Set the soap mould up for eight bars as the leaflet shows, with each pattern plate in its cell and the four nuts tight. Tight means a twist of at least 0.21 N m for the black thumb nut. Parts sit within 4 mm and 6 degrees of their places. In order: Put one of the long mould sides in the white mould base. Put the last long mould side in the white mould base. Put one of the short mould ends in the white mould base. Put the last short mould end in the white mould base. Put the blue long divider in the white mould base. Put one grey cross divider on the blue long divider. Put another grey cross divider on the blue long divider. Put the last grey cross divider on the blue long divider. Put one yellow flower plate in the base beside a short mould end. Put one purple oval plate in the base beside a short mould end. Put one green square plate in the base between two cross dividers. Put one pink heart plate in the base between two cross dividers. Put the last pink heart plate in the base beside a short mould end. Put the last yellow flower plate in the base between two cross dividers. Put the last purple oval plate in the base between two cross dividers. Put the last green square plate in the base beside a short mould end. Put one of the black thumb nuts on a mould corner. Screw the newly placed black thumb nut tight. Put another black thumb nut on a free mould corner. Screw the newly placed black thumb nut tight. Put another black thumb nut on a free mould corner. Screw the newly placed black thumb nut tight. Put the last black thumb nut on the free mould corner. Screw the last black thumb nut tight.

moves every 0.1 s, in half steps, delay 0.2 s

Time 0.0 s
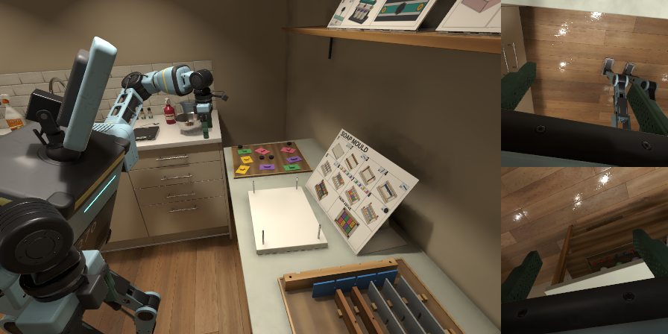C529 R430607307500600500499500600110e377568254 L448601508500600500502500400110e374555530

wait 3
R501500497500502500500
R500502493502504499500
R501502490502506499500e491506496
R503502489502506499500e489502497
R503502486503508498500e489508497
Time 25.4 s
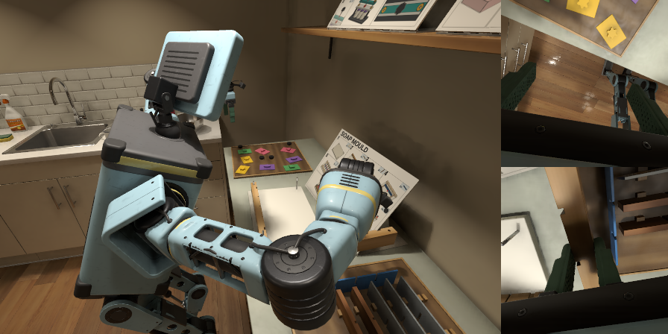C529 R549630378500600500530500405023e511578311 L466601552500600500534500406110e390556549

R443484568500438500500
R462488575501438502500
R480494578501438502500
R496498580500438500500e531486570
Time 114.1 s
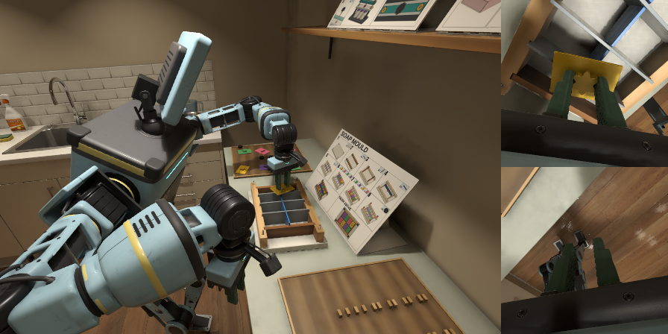C529 R485621333500600500462500407022e420577294 L527640447499600501408500462026e499585518

L535504405499534498500
L526514432499526498500
L514526466499514498500
L508524490
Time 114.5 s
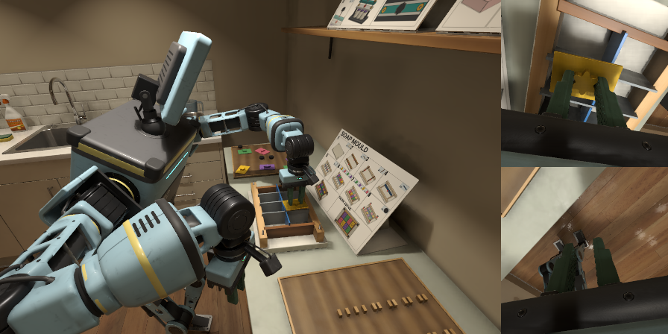C529 R485621333500600500462500407022e420577294 L533641427499600501401499485026e501586495

L504512500
L503502501500500500500
hold
hold
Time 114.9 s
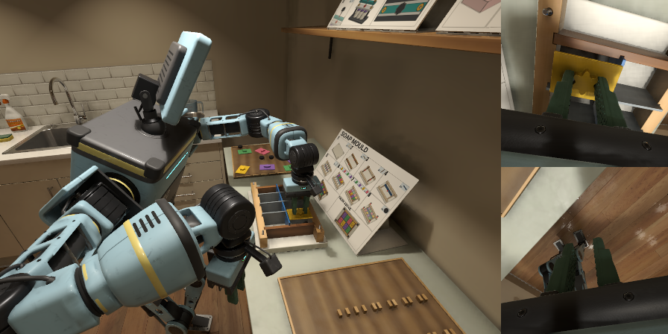C529 R485621333500600500462500407022e420577294 L535644425500600500401500489026e502588494

L500500500
L500500500501502497500
L502502499
L502506499
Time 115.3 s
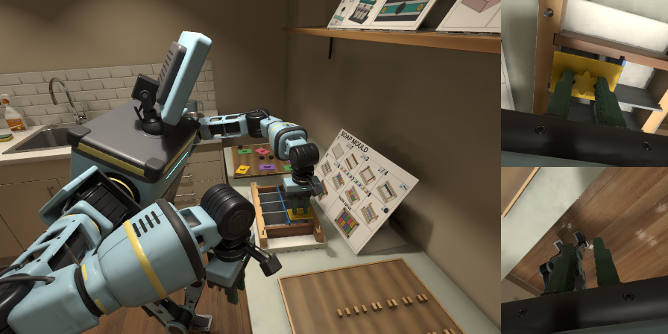C529 R485621333500600500462500407022e420577294 L535644424501600501401501490026e502588494

L500510500
L500512500
L500512500
L500510500
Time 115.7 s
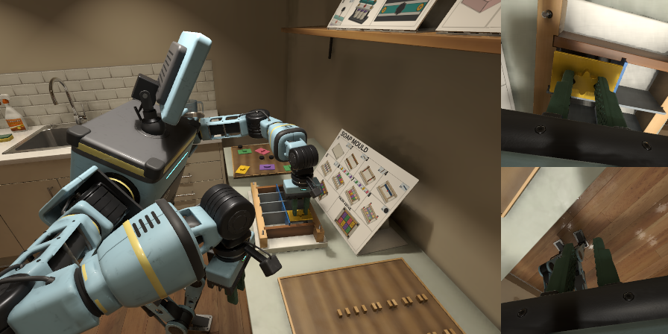C529 R485621333500600500462500407022e420577294 L535647424501600501400501490026e502589493

L500510500
L500512500
L500512500
L500510500
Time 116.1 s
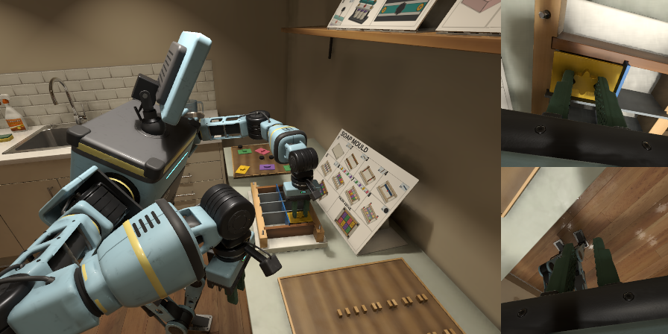C529 R485621333500600500462500407022e420577294 L535649424501600501400501490026e502590493

L500510500
L498510501
L500510500
L500512500
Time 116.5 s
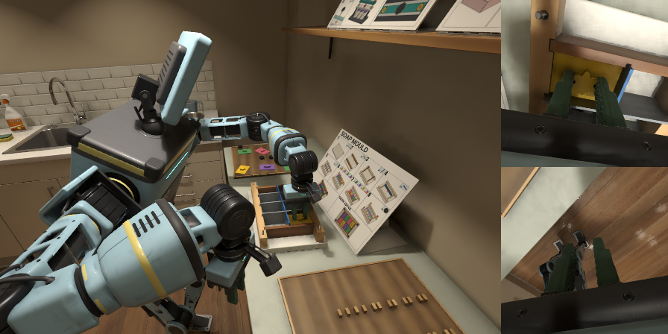C529 R485621333500600500462500407022e420577294 L535651424501600501400501490026e502592494

L500512500
L500510500
L500510500
L500512500
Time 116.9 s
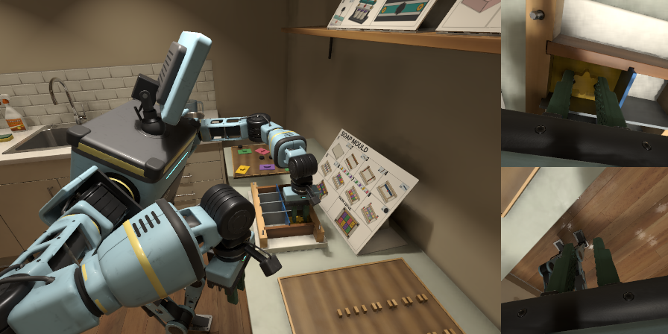C529 R485621333500600500462500407022e420577294 L535654424501600501400501490026e502593493

L499510498
L499510498
L500512500
L500512500e500500500
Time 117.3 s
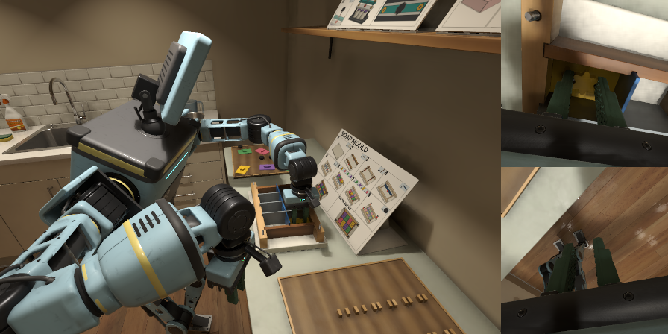C529 R485621333500600500462500407022e420577294 L535656424501600501400501490026e502594493

L500510500e500500500
L500510500e500504500
L500510500e500504500
L500512500
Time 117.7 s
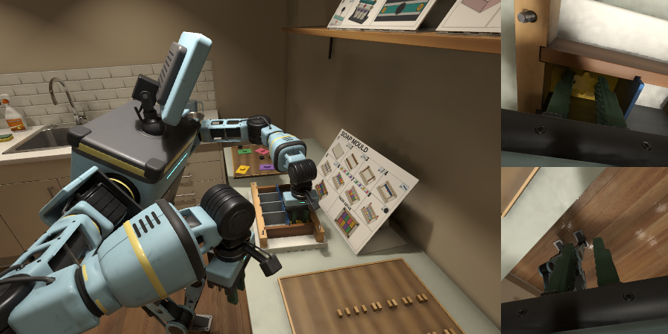C529 R485621333500600500462500407022e420578294 L535659424501600501400501490026e502595493

L500508500
hold
hold
L500502500500500500520
hold
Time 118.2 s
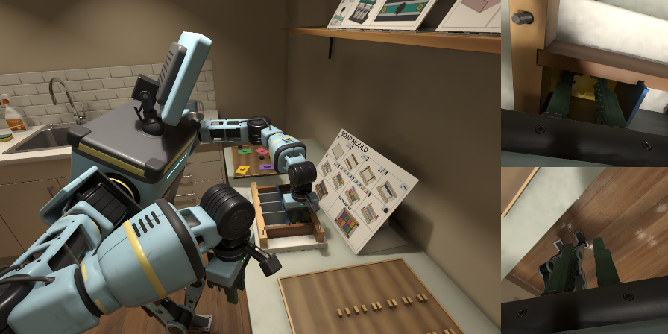C529 R485621333500600500462500407022e420578294 L535660424501600501400501490026e502596493

hold
hold
hold
hold
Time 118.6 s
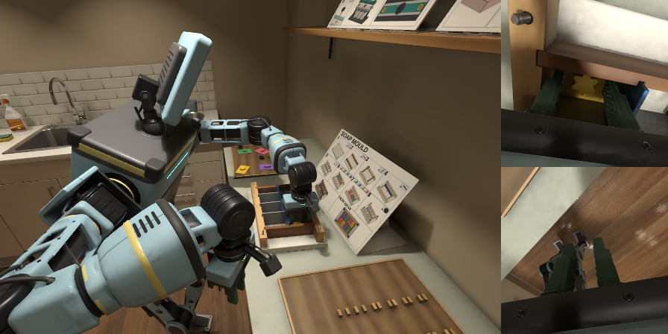C529 R485621333500600500462500407022e420578294 L535660424501600501400501490046e502596493

hold
L500498500
L500484500
L500460500
L499432503
L500406504e496448505
L496414531
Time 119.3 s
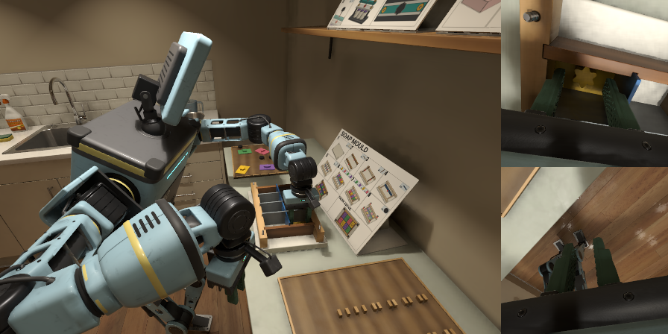C529 R485621333500600500462500407022e420578294 L535652424501600501400501490046e502592494

L487450574500502500500
L480486609501504502500
L479496619e483494617
L479502619500504500500e474500615
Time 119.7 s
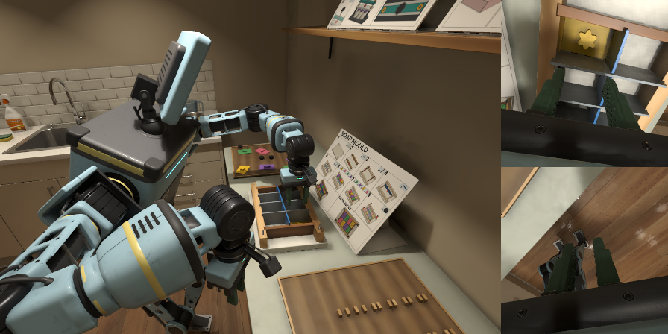C529 R485621333500600500462500407022e420577294 L532639438501600501400501492046e501585509

L476506618501504502500e467504610
L476506618501504502500e457502609
L479506619499504503500
L479506619501504502500
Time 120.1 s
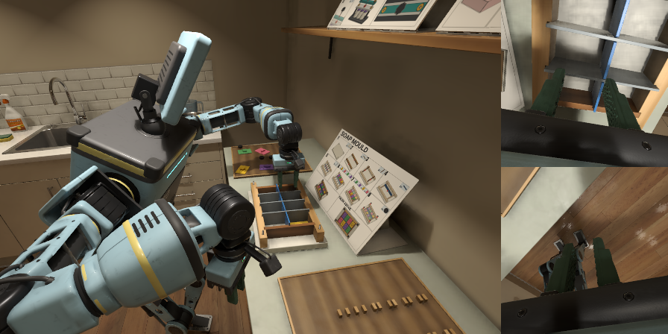C529 R485621333500600500462500407022e420577294 L527640464501600500400501494046e493585533

L476504618500504500500
L476504618500504500500e428508589
L479504619501504502500
L481504618501504502500
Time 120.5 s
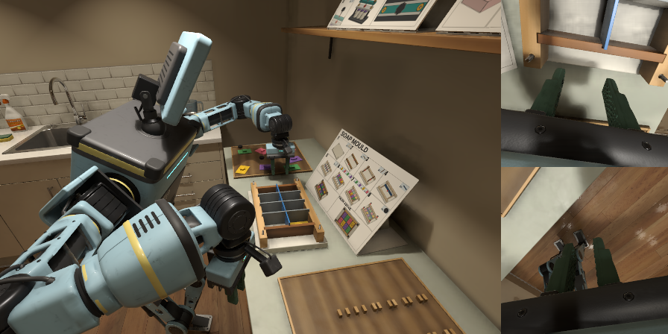C529 R485621333500600500462500407022e420578294 L521641494501600500400501498046e479588555

L480506616500504500500
L478508617502504499500
L478514617503504501500
L479528611
